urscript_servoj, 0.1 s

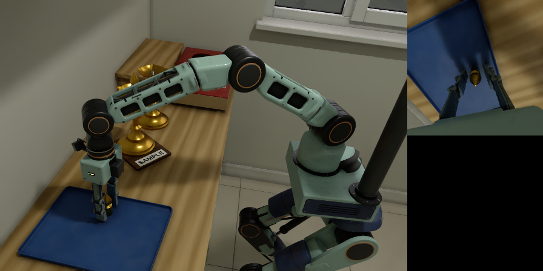R joints -20 54 2 58 -2 68 36, 632 238 31, 0 0 -100, -23 -97 0, 47. Torso joints 230. Base. Camera 390 887 739, 0 -82 -57, -99 -6 9
servoj([-0.3557, 0.9392, 0.0417, 1.0124, -0.0348, 1.1942, 0.6247])
rq_move(169)
set_torso([0.230])
set_base([0.000, 0.000, 0.0000])

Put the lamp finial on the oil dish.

rq_move(243)
